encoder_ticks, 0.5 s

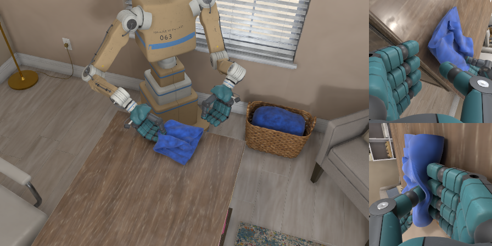R joints 14 49 103 73 -53 155, 637 -327 819, 70 48 -54, -43 -31 -84, 0, tips 0 -19 177, 43 5 183, 14 5 183, -14 5 183, -43 5 183. L joints 50 0 79 44 -86 120, 678 -78 854, 27 -73 -63, -6 -67 74, 34, tips 0 30 179, 43 -30 183, 14 -30 183, -14 -30 183, -43 -30 183. Torso joints 367. Camera 1728 -751 2145, -61 31 -73, 45 89 0
2210,2611,3217,2878,1446,3811,0,0,-19,177,43,5,183,14,5,183,-14,5,183,-43,5,183,2617,2049,2949,2551,1066,3415,34,0,30,179,43,-30,183,14,-30,183,-14,-30,183,-43,-30,183,367

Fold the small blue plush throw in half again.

2209,2612,3218,2879,1446,3812,0,0,-2,171,43,-5,179,14,-5,179,-14,-5,179,-43,-5,179,2694,2031,2842,2503,1050,3590,41,0,35,181,43,-32,184,14,-32,184,-14,-32,184,-43,-32,184,367
